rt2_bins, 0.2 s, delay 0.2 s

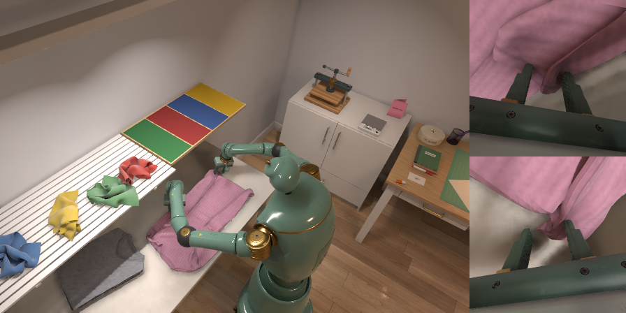R 623 -199 803, 22 10 -97, 54 81 20, 46. L 642 175 806, 10 -5 -99, 77 63 5, 42. Base. Camera -146 936 2302, 36 -61 -70, -82 -57 8

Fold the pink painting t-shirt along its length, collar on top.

0 128 128 128 128 128 128 148 128 128 128 128 128 128 157 128 128 128
